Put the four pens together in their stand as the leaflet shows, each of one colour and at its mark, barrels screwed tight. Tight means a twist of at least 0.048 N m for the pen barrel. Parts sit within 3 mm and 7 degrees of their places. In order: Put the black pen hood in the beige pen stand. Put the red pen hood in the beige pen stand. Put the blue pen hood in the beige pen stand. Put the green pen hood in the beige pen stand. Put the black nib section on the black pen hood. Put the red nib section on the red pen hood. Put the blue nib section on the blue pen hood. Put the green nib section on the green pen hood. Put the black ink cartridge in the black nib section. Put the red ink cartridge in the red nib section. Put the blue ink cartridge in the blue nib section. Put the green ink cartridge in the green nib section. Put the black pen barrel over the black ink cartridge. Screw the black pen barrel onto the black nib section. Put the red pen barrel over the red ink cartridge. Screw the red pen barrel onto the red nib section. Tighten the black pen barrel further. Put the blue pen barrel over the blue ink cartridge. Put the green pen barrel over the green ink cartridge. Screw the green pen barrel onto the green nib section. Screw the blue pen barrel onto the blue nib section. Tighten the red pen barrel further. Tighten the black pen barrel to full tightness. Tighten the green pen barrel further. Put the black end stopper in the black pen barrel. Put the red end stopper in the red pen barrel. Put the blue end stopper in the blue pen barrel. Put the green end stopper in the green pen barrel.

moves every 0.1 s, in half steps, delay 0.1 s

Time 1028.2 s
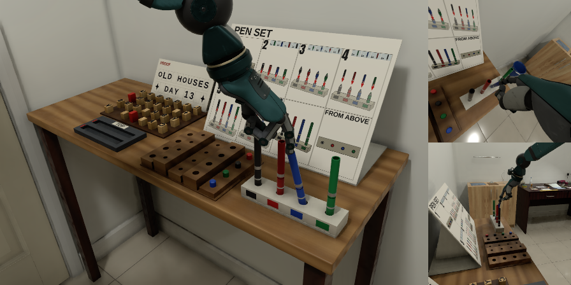C529 R512573384476593527589532467000t533578595i534614619m505540564e418476373

R506514530523564511500i496493504
R508512530523564511500i494493503
R509512531523564511500i493494503
R511512532523564511500i493496502
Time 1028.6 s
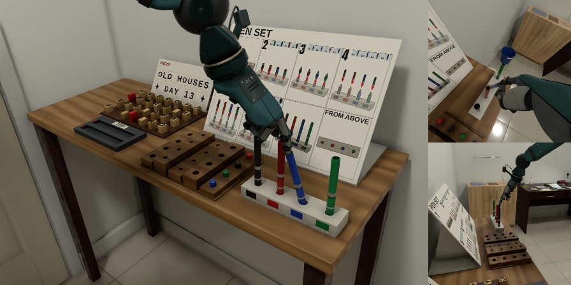C529 R514572389492587549567541438000t533578595i533608622m505540564e417476374

R513510531523564511500
R517510530523566511500i494498501
R518510529523566511500i494501500
R519508526522566509500i494503499
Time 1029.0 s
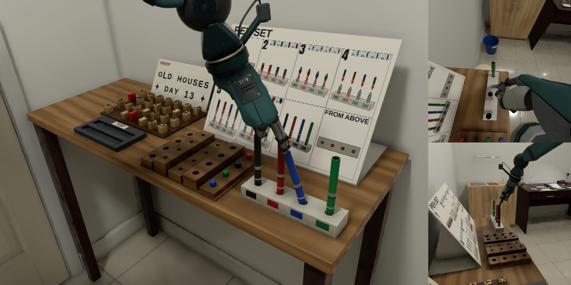C529 R518570393515577561534554423000t533578595i530603624m505540564e418477376

R519508524522566509500i494506498
R521508521521564507500i494507497
R520508519521566507500i495508497
R520508515522566505500i496509497
